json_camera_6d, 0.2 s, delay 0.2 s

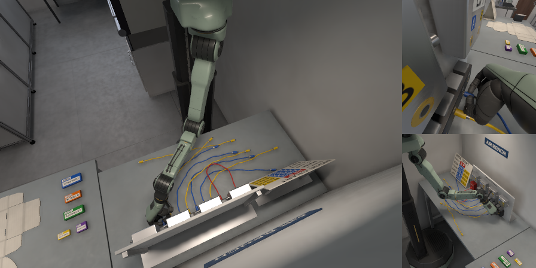R -186 448 963, 35 71 61, -90 44 0, 0, tips 20 45 128, 24 69 132, 8 55 75, -13 52 67. Base. Camera 1968, -1 -48 -87
{"arm": {"position": [-0.186, 0.448, 0.963], "rotation": [0.266, 0.546, -0.794, -0.897, 0.443, 0.005], "gripper": 0.000, "thumb": [0.020, 0.045, 0.128], "index": [0.024, 0.069, 0.132], "middle": [0.008, 0.055, 0.075], "ring": [-0.013, 0.052, 0.067]}, "base": [0.000, 0.000, 0.000]}

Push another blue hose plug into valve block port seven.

{"arm": {"position": [-0.176, 0.457, 0.951], "rotation": [0.273, 0.536, -0.799, -0.894, 0.448, -0.005], "gripper": 0.000, "thumb": [0.025, 0.066, 0.115], "index": [0.029, 0.048, 0.117], "middle": [0.008, 0.055, 0.075], "ring": [-0.013, 0.052, 0.067]}, "base": [0.000, 0.000, 0.000]}
